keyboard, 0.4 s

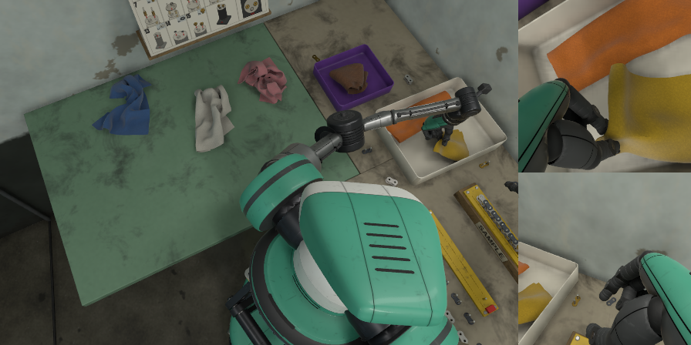R 668 977 391, -18 86 48, 87 -9 49, 17, tips 15 24 124, 15 69 126, 7 44 74, -10 40 66, -21 39 59. L 571 1136 589, 33 85 -41, 54 -53 -66, 0, tips 16 -37 126, 19 -53 126, 6 -45 63, -10 -42 56, -22 -42 51. Base. Camera 2042, 0 92 39, 100 0 0

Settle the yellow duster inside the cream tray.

L> a2 r41 w14 i6 e5 j4 ring 0 -1 -1
